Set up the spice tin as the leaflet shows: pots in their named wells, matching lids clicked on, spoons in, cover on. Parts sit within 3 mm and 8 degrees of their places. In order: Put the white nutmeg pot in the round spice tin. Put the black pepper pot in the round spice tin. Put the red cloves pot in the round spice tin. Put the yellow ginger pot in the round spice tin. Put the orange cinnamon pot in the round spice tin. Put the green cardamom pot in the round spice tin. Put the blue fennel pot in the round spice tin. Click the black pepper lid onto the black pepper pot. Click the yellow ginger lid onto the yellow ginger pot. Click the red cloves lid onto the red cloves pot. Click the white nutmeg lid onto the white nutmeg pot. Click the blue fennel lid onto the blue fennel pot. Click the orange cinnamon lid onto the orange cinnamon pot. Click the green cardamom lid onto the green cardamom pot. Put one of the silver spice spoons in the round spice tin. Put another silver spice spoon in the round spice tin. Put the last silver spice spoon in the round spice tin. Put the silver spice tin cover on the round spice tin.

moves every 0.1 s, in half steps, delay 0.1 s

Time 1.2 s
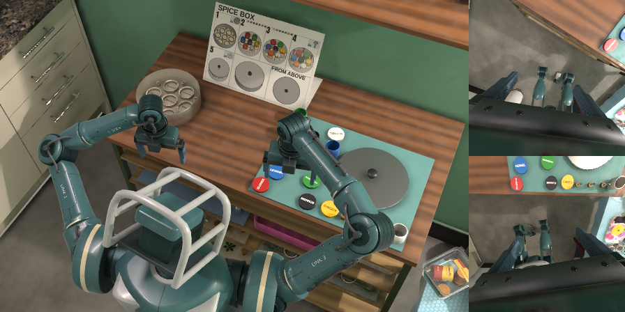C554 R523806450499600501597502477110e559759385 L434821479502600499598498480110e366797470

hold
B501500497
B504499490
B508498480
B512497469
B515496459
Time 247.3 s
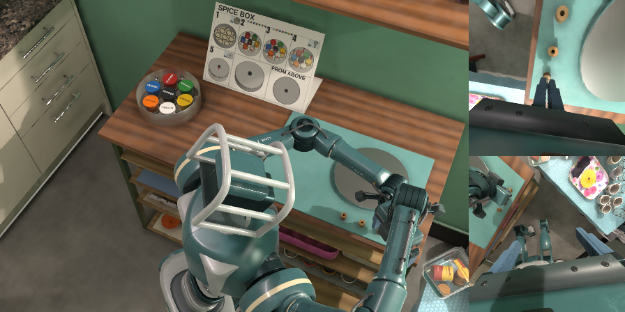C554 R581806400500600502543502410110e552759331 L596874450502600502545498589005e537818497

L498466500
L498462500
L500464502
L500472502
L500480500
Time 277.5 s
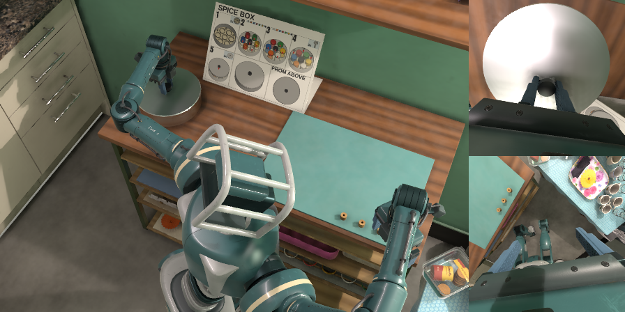C554 R581806400500600502543502410110e552759331 L422868590503600502547497588032e403817518

hold
L500522500
hold
hold
L500514500
L500510500
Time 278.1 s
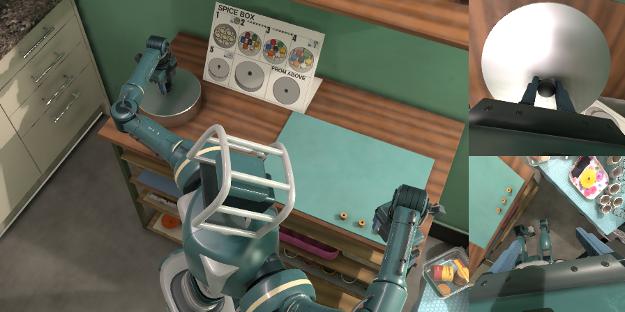C554 R581806400500600502543502410110e552759331 L422869590502600502547497588032e403818517

L500506500
L500502500
L500500500
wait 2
L500502500500500500520
Re500498500 Le500508502
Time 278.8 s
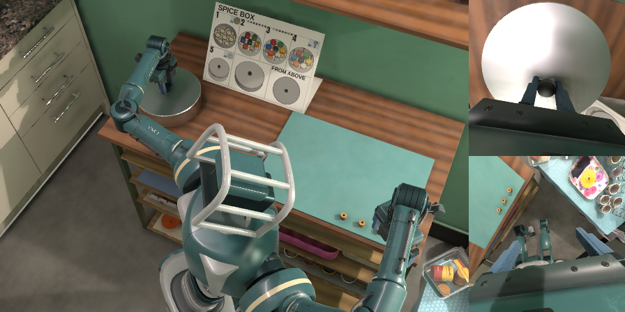C554 R581806400500600502543502410110e552759331 L422869590502600502547497588031e403817517

hold
hold
hold
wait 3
L500492498500500500504
L500480498500500500513
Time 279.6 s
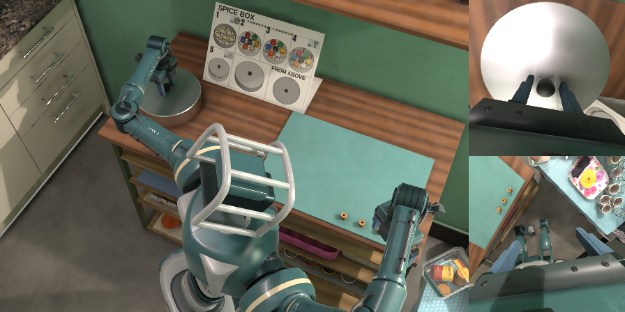C554 R581806400500600502543502410110e552759331 L422869590502600502547497588051e403818517

L500464500
L502452498500500500514
L509442485
L520436471500500500514
L533440448e480464471
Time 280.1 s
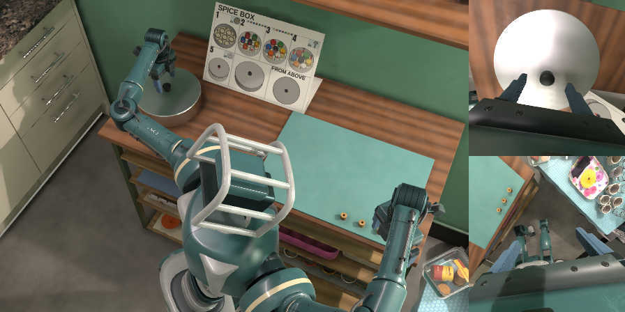C554 R581806400500600502543502410110e552759331 L423859589502600502547497588077e403816517

L541448431500500500508e475444458
L545458427e479440455
L545468431498502500505e483458463
L540474441
L531482454
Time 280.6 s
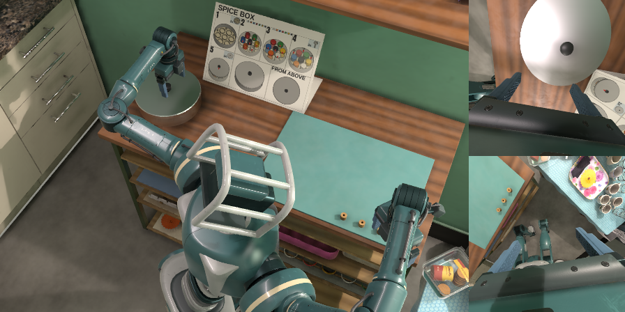C554 R581805400500600502543502410110e552758331 L434845571501600502548498588099e397803506

L522488466
L514490477
hold
L502498498500500500504
hold
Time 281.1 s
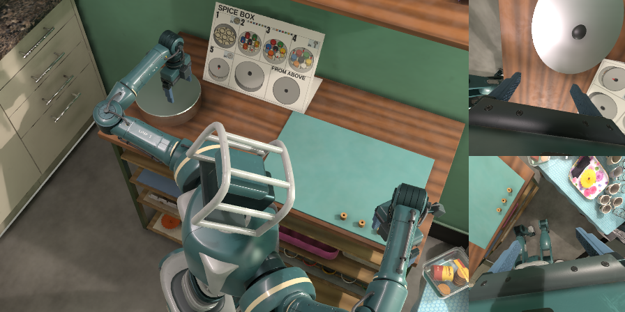C554 R581806400500600502543502410110e552758331 L439842564502600502548498588099e396802504

hold
L500502500500500500497
hold
L500500500
hold
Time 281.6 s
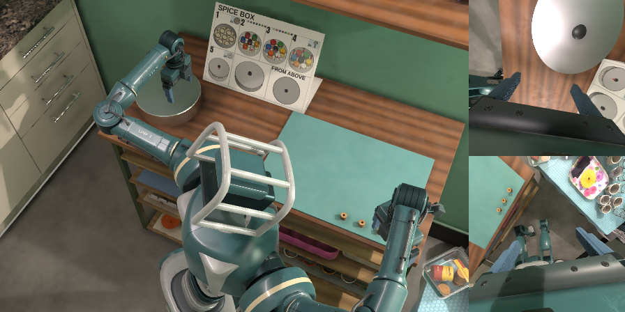C554 R581806400500600502543502410110e552758331 L439842564502600502548498588100e396802504

hold
hold
hold
hold
hold
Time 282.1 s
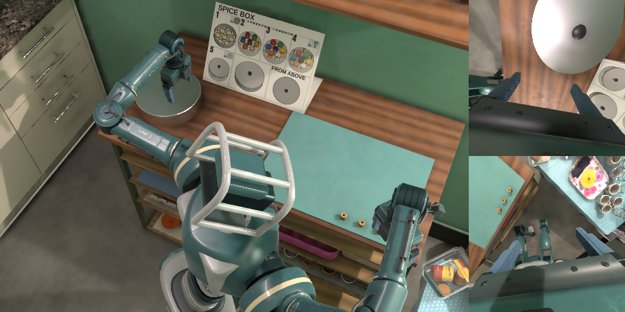C554 R581806400500600502543502410110e552758331 L439842564502600502548498588100e396802504

hold
hold
hold
hold
hold
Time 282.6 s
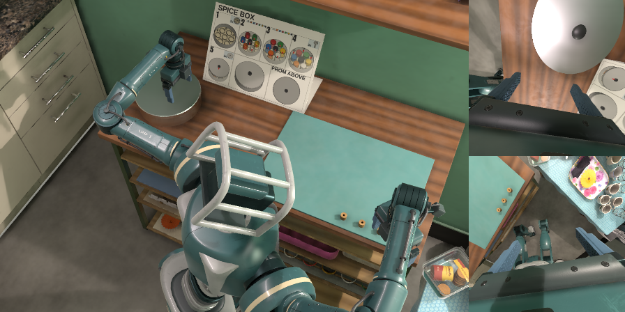C554 R581806400500600502543502410110e552758331 L439842564502600502548498588100e396802504

done
